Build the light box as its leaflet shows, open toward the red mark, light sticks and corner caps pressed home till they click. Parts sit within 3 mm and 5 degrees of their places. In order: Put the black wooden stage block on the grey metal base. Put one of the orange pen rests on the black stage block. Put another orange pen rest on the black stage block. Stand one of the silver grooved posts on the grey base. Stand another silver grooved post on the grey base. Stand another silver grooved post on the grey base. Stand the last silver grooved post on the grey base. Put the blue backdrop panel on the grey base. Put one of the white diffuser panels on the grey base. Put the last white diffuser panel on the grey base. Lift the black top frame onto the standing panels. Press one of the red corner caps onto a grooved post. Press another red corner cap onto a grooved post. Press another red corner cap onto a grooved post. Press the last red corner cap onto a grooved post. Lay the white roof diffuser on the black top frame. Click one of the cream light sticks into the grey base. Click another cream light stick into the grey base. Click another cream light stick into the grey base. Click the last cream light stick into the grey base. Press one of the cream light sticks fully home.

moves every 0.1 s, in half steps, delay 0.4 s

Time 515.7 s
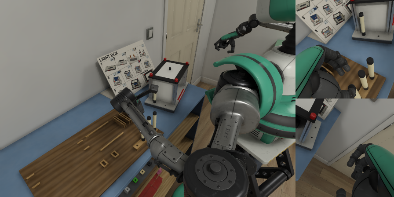C538 R615603501500600500424500565030t516516607i516578608m507543574r490540566l479539560e709567449 L490624382533594510526501403033t515477625i523429625m506430626r490459566l479461559e523572283

hold
L500502500
L502504501
L502508501
L504512501
L504512499
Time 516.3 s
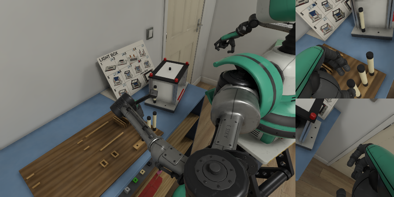C538 R615603501500600500424500565030t516516607i516578608m507543574r490540566l479539560e709567449 L490627381533594509526501403033t515477625i523429625m506430626r490459566l479461559e523572283

L502512499
L500512500
L499512502
L502512501
L500512500
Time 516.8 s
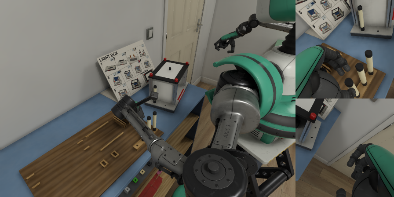C538 R615603501500600500424500565030t516516607i516578608m507543574r490540566l479539560e709567449 L491630381533594509526500403033t515477625i523429625m506430626r490459566l479461559e523571283

L500508500
L500504500
L500502500
hold
hold
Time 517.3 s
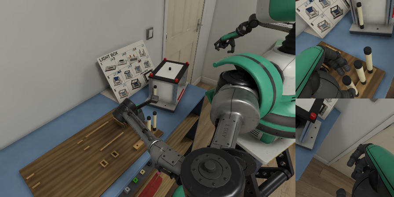C538 R614603501500600500424500565030t516516607i516578608m507543574r490540566l479539560e709567449 L491633381533594509525501403033t515477625i523429625m506430626r490459566l479461559e522571283

hold
L498498499
hold
L498498499
hold
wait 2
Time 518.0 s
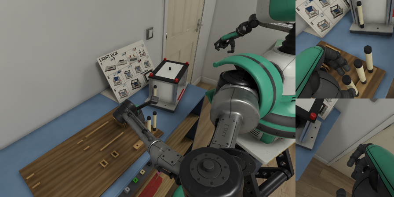C538 R615603501500600500424500565030t516516607i516578608m507543574r490540566l479539560e709567449 L491634381533594509526501403033t515477625i523429625m506430626r490459566l479461559e522571283

Lt500494500i500504500m500506500
hold
Lt500494499i500504500m500506499
Lt500495500i500504500m500506499
Li500504500m500506500
Lt500497500i500504500
Lt500495500i500505500m500505500
Lt500500499m500501500
